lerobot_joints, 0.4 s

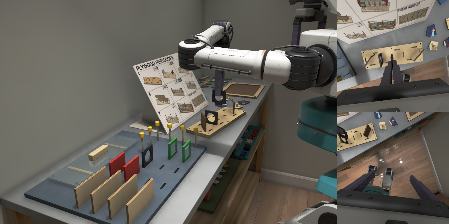R joints 111 40 -68 111 -59 115 -98, 336 -163 295, 0 0 -100, 0 -100 0, 128. L joints 93 34 -81 92 -87 100 83, 487 153 136, 0 0 -100, 40 -92 0, 5. Torso joints 255. Base. Camera -464 907 483, 83 -45 -34, -48 -88 -2
{"right_j1.pos": 110.9, "right_j2.pos": 39.6, "right_j3.pos": -67.5, "right_j4.pos": 111.2, "right_j5.pos": -59.3, "right_j6.pos": 115.3, "right_j7.pos": -98.1, "right_grip.pos": 100, "left_j1.pos": 93.5, "left_j2.pos": 33.6, "left_j3.pos": -81.2, "left_j4.pos": 92.5, "left_j5.pos": -86.8, "left_j6.pos": 100.5, "left_j7.pos": 82.9, "left_grip.pos": 4, "t1.pos": 255.0, "forward.pos": 0.0, "left.pos": 0.0, "turn_left.pos": 0.0}

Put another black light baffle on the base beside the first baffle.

{"right_j1.pos": 110.9, "right_j2.pos": 39.6, "right_j3.pos": -67.6, "right_j4.pos": 111.1, "right_j5.pos": -59.4, "right_j6.pos": 115.4, "right_j7.pos": -98.1, "right_grip.pos": 100, "left_j1.pos": 92.2, "left_j2.pos": 34.0, "left_j3.pos": -81.7, "left_j4.pos": 92.8, "left_j5.pos": -87.8, "left_j6.pos": 99.3, "left_j7.pos": 82.8, "left_grip.pos": 0, "t1.pos": 254.9, "forward.pos": 0.1, "left.pos": 0.1, "turn_left.pos": 0.0}
